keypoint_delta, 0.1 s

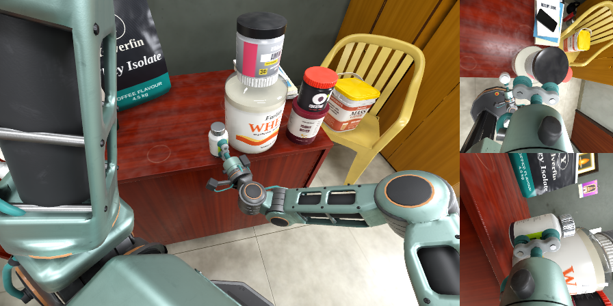R -23 489 428, -42 0 91, -1 -100 0, 0. L 3 100 516, 25 89 37, 96 -29 4, 40. Camera 576, 0 77 64, 100 0 0

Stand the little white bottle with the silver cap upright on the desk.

R495518528492502496492502496 L523505512506496500507500499
